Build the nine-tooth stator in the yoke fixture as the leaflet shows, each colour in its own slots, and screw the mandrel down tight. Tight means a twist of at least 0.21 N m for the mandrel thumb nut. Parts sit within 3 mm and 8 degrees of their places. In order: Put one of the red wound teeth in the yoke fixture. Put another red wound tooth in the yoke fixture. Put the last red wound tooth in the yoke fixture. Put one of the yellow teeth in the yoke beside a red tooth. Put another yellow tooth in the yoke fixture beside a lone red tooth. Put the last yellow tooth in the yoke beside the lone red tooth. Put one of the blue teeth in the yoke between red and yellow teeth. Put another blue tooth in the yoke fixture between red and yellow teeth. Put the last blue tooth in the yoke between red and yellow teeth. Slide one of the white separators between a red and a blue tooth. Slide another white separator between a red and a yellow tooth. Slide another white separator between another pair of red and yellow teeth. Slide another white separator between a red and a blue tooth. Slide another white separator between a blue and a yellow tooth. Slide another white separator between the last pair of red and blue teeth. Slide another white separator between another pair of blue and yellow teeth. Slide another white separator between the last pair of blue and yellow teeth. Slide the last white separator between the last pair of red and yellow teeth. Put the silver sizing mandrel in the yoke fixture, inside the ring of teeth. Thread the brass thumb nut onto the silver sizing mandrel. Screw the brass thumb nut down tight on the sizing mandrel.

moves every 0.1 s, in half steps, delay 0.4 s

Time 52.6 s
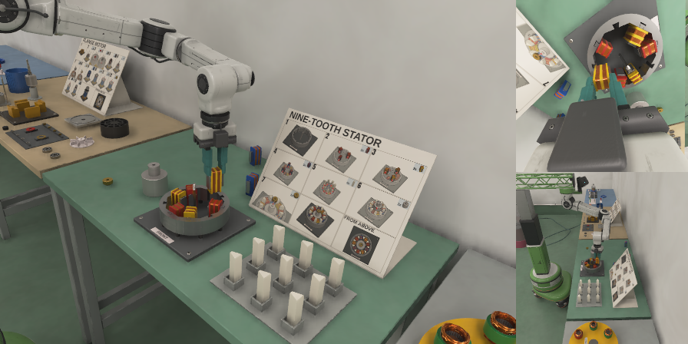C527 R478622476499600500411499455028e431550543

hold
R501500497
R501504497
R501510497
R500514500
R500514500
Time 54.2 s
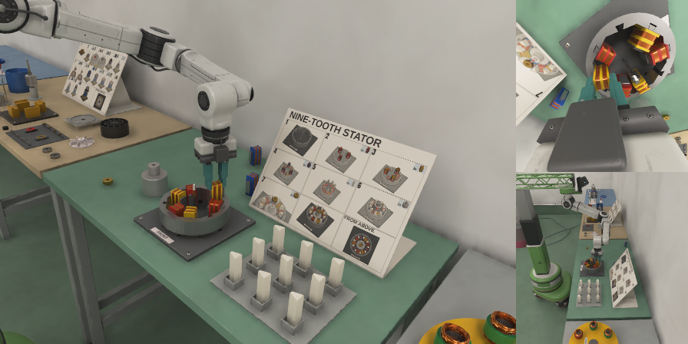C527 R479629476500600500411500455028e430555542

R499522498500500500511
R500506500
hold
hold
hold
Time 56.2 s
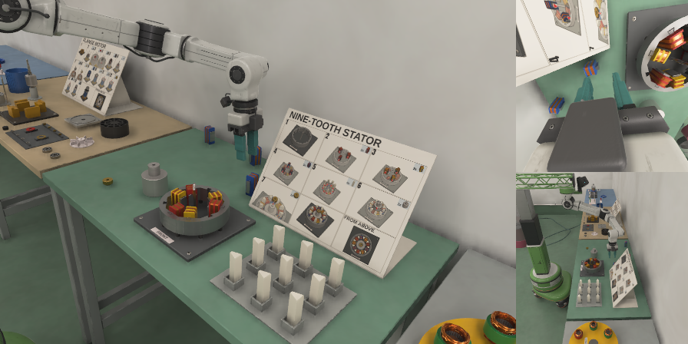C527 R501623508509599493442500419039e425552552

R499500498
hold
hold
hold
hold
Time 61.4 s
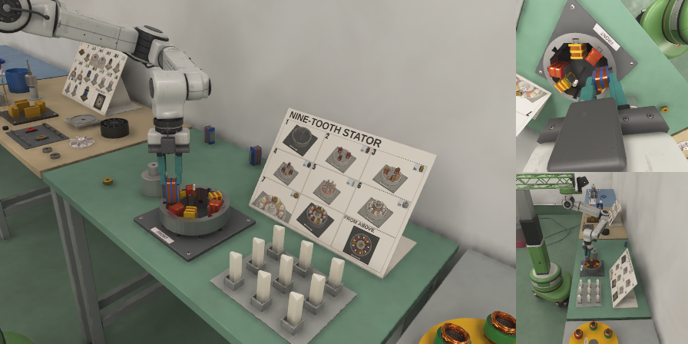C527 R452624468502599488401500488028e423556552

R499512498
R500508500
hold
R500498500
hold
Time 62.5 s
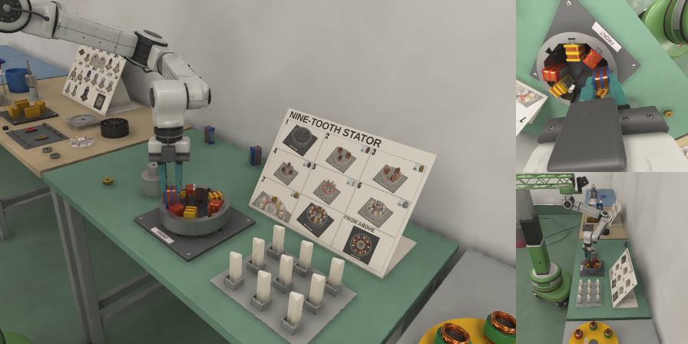C527 R452630468502599488401500488028e422560552

Re502498499
hold
hold
hold
R500496500
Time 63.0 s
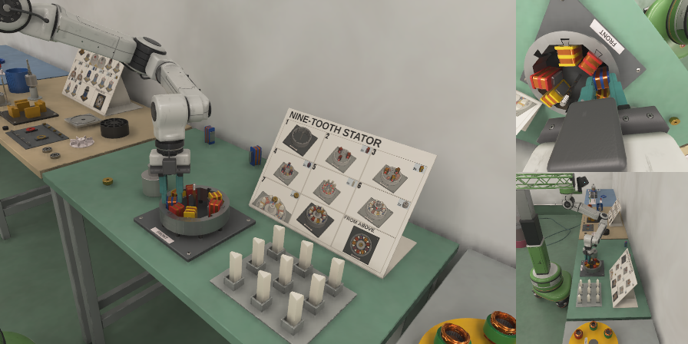C527 R452637468502599488401500488028e421563551

R500478500
R500456500
R498434501503500501500
R498424501508500502500e525448494
R499434503515500502500
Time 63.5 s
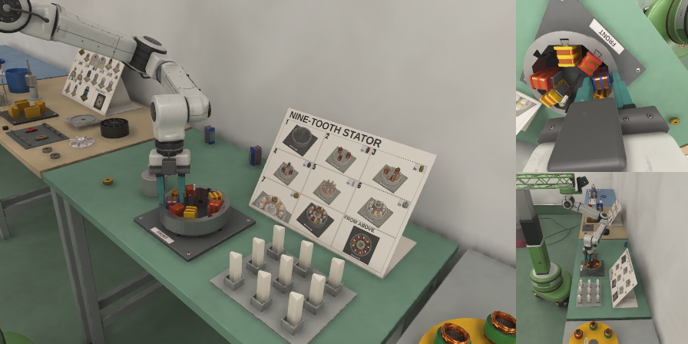C527 R452636468502599488401500488039e422562551

R500454504520500502500
R499476503
R500490500506500501500
hold
hold
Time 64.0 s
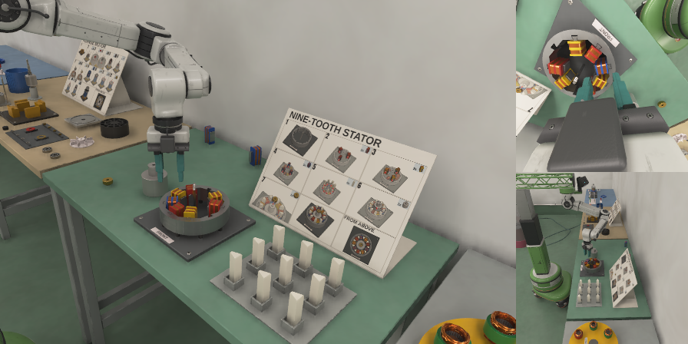C527 R452620469501600498401500488039e427551549

hold
hold
hold
R501502502
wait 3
B500498500
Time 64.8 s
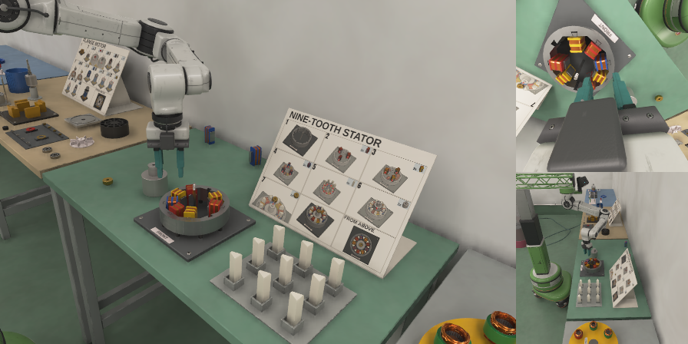C527 R452619469500600500401500488039e428550548

B498491500
B494481500
B492471500
R499500498 B491465500
B489461500
B488459500
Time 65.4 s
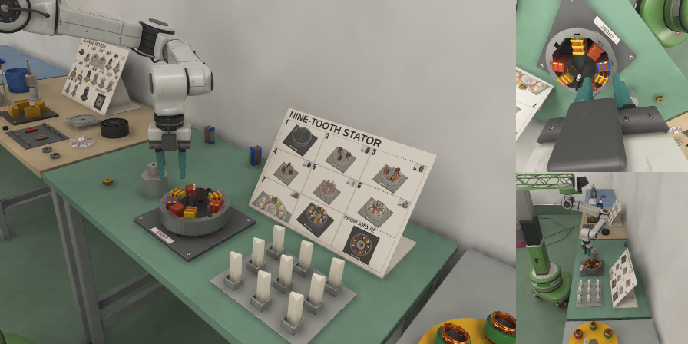C527 R454619466500600500401500488039e431550544

B489460501
B490464500
B492470500
B494479500
B497489500
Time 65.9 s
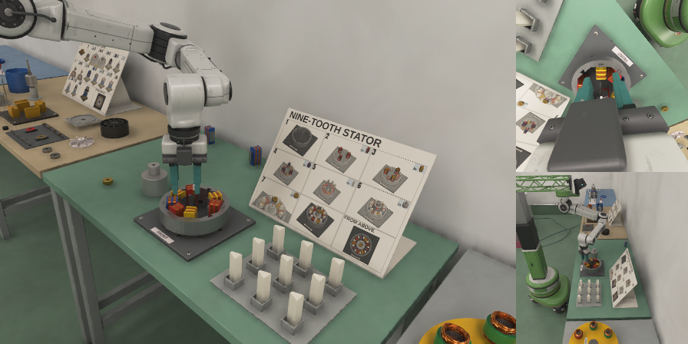C527 R467619447500600500401500488039e443550526

hold
hold
hold
hold
hold
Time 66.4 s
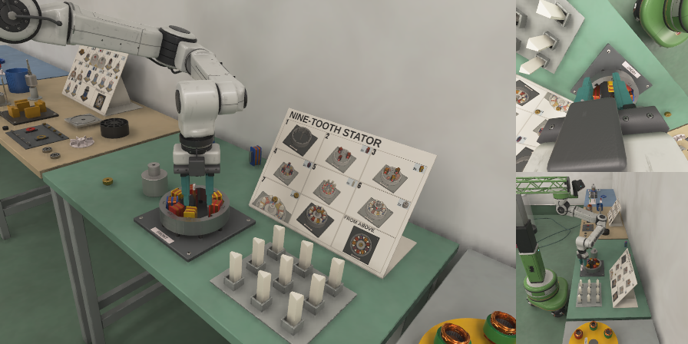C527 R472619439500600500401500488039e449550518

R498500530500488500500
R496500561500476500500
R495500598500464500500
R493502620500454500500e424498593
R491502636500448500500e412494593
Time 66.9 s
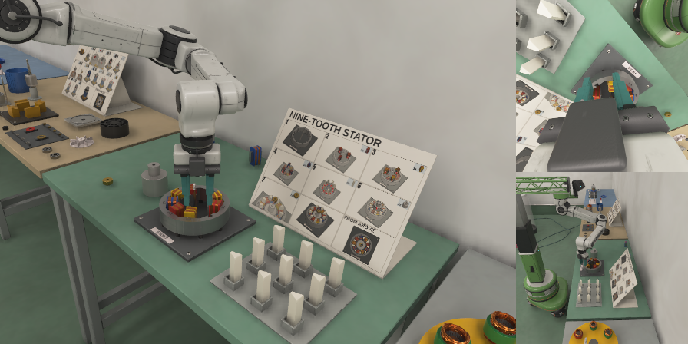C527 R472619441500600500401500485039e448550520

R492502637500448500500e405494589
R491500636500448500500e401496576
R492500637501448502500e402496566
R492502637501448502500e403496556
R492502637500448500500e407494547
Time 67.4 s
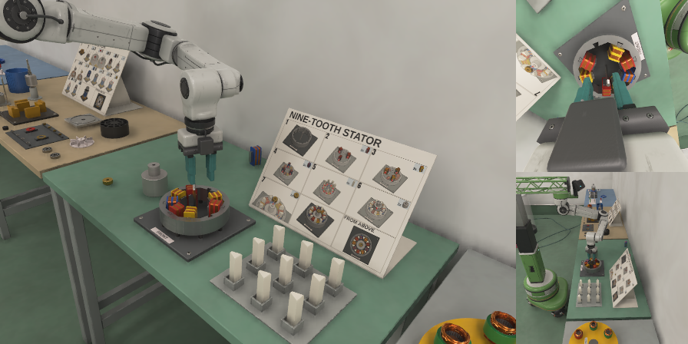C527 R470619473500600500415500447039e427550542

R494500636500448500500
R494500636502448499500
R494502636502448499500
R492502637500446500500e435496517
R491502636500446500500e451492512
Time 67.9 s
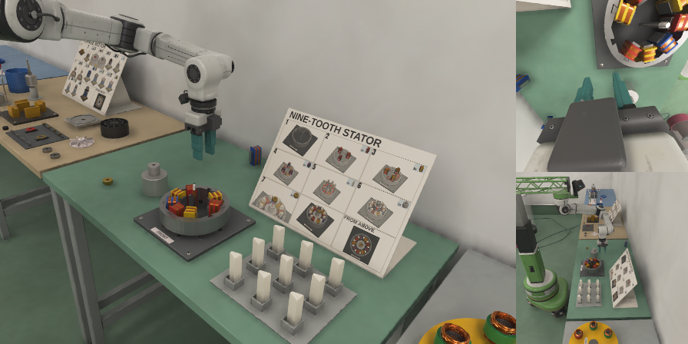C527 R468620513500600500454500411039e402549557

R491500636501448502500
R492500637503448501500
R494502636502448499500
R493502635500448500500
R493500635500448500500e506492501
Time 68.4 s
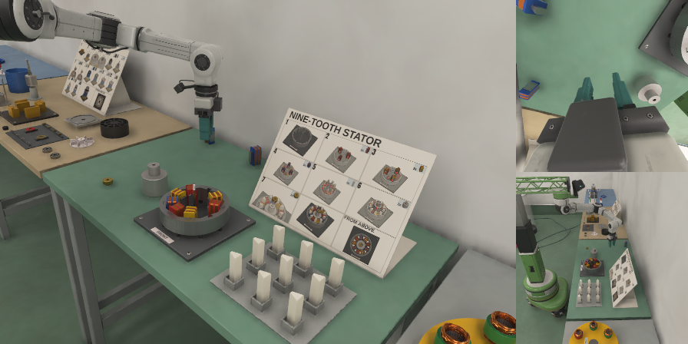C527 R466620545500600500496500400039e386548561

R494502636502448499500
R493504635502448499500
R493516625502452499500
R496530606503460501500
R499544567503474501500
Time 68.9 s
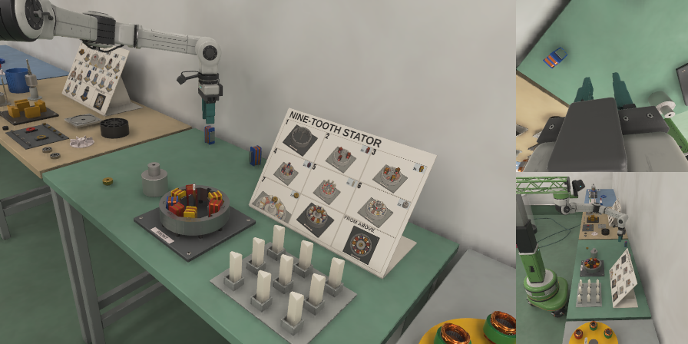C527 R464621582500600499543500410039e385548561

R500546531503488501500
R503532508
hold
hold
hold
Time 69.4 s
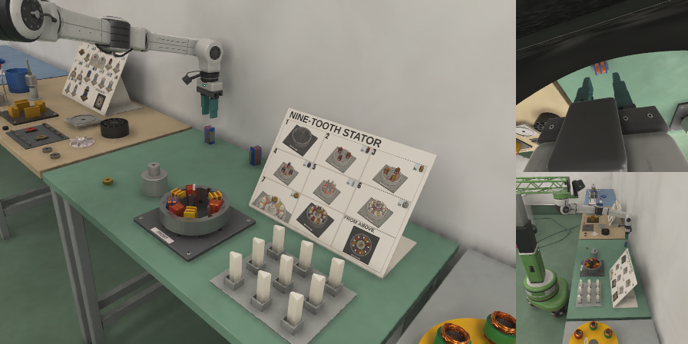C527 R462629605500600499569500427039e397552557

hold
hold
hold
R501498497
hold
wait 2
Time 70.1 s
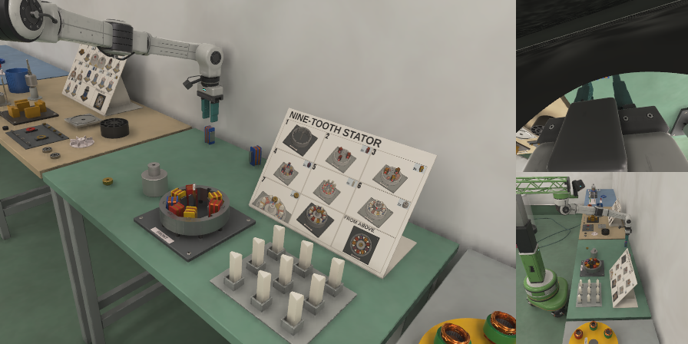C527 R462631605500600500568501427039e398553557

R500520500
R497542499499498498500
R499550498
R499540498500500500461
R502522499
R498508501
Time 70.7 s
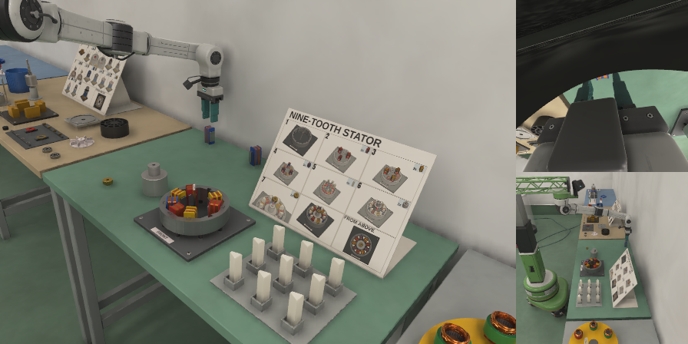C527 R463633604500600500568500427039e399555556

hold
hold
hold
hold
hold
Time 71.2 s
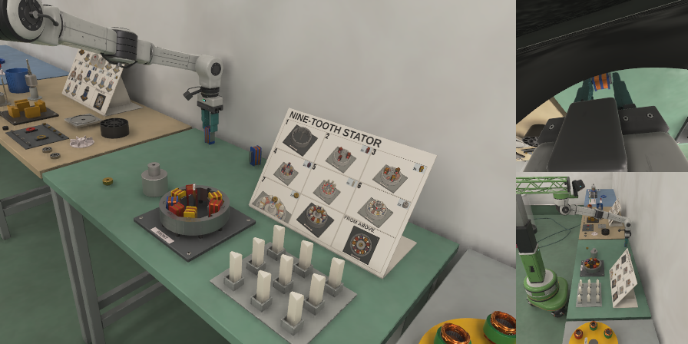C527 R462640604500600500569500427033e401558554

R500472500
R501442497e477466519
R501412490500502500500
R501404476500506500500
R505410447499514498500
R506428416500522500500
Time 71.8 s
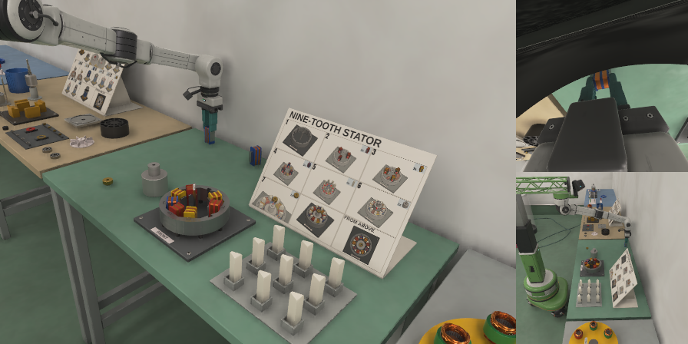C527 R462637604500600500569500427028e399555556

R508456389498530501500e458480512
R508480374498536501500e469490508
R509494369498536501500e481500503
R510496366498536501500e493504500
R512496365497538499500e506504498
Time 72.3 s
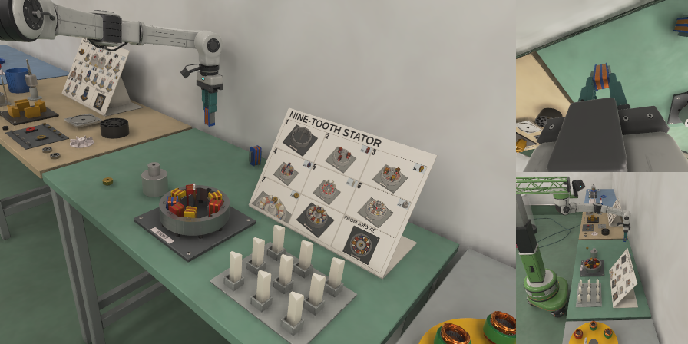C527 R463616591500600501559501419028e386546561

R511498363497538499500e517504497
R511500363500538500500e527504495
R511498363500538500500e538504493
R510498366498536501500e547506489
R510498366498536501500e555506486
